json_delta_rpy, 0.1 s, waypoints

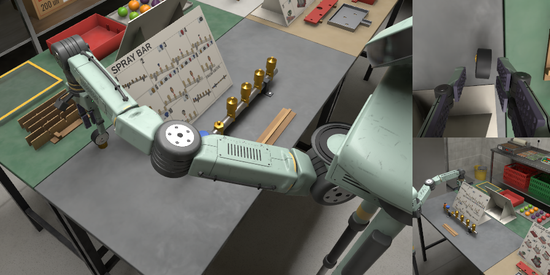R 858 157 97, -1 0 -100, 99 -11 -1, 40. Base. Camera 191 548 830, 38 -55 -75, -82 -58 0

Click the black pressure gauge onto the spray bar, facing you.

{"arm": {"position": {"x": 2.4, "y": -0.8, "z": -1.4}, "rotation": {"roll": 0.1, "pitch": -0.5, "yaw": -0.4}}, "base": {"forward": -0.4, "left": -0.7, "turn_left": 0.0}}
